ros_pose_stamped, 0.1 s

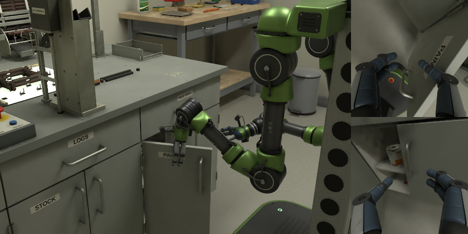R 471 -107 532, 88 32 -34, 34 -94 0, 71, tips 0 -45 145, 12 44 147, -12 44 147. L 442 245 582, 13 13 -98, 71 -71 0, 43, tips 0 27 145, 12 -34 147, -12 -32 147. Camera -420 1313 1310, 58 -72 -38, -78 -63 0
right_pose: {position: {x: 0.4709, y: -0.1068, z: 0.5320}, orientation: {x: -0.807, y: -0.141, z: -0.564, w: 0.101}}
right_gripper: {position: 0.0713}
right_thumb: {thumb_x: 0.0000, thumb_y: -0.0449, thumb_z: 0.1454}
right_index: {index_x: 0.0115, index_y: 0.0436, index_z: 0.1467}
right_middle: {middle_x: -0.0115, middle_y: 0.0435, middle_z: 0.1467}
left_pose: {position: {x: 0.4417, y: 0.2449, z: 0.5817}, orientation: {x: -0.920, y: -0.380, z: -0.086, w: 0.037}}
left_gripper: {position: 0.0430}
left_thumb: {thumb_x: 0.0000, thumb_y: 0.0272, thumb_z: 0.1452}
left_index: {index_x: 0.0115, index_y: -0.0340, index_z: 0.1466}
left_middle: {middle_x: -0.0115, middle_y: -0.0318, middle_z: 0.1466}

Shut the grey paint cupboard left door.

right_thumb: {thumb_x: 0.0000, thumb_y: -0.0451, thumb_z: 0.1454}
right_index: {index_x: 0.0115, index_y: 0.0431, index_z: 0.1467}
right_middle: {middle_x: -0.0115, middle_y: 0.0439, middle_z: 0.1467}
left_pose: {position: {x: 0.4492, y: 0.2049, z: 0.5820}, orientation: {x: -0.943, y: -0.294, z: -0.148, w: 0.045}}
left_gripper: {position: 0.0351}
left_thumb: {thumb_x: 0.0000, thumb_y: 0.0232, thumb_z: 0.1452}
left_index: {index_x: 0.0115, index_y: -0.0290, index_z: 0.1466}
left_middle: {middle_x: -0.0115, middle_y: -0.0268, middle_z: 0.1466}
